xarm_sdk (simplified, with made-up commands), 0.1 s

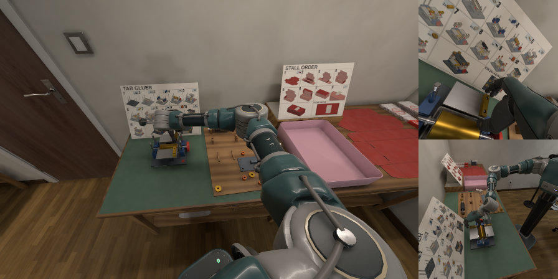R 668 -155 84, 1 -4 -100, 83 -56 3, 60, tips 15 9 125, 24 85 126, 6 83 125, -10 40 63, -21 39 57. Base. Head -30 47. Camera 123 -43 620, 59 -34 -73, -50 -86 0
arm.set_servo_cartesian([668.1, -154.9, 84.3, 178.2, 1.6, 56.2])
arm.set_gripper_position(531)
arm.move_thumb(14.6, 9.1, 124.5)
arm.move_index(24.3, 84.8, 125.9)
arm.move_middle(6.3, 83.3, 124.8)
arm.move_ring(-9.7, 40.4, 63.3)
arm.move_little(-21.4, 39.1, 57.3)
base.move(0.0, 0.0, 0.0)
head.move(-30.2, 47.0)

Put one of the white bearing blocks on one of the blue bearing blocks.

arm.set_servo_cartesian([668.8, -154.5, 90.5, 178.2, 1.6, 56.2])
arm.set_gripper_position(535)
arm.move_thumb(14.8, 8.5, 124.5)
arm.move_index(24.3, 85.3, 125.9)
arm.move_middle(6.3, 84.2, 125.8)
arm.move_ring(-9.7, 40.4, 65.3)
arm.move_little(-21.2, 39.2, 58.3)
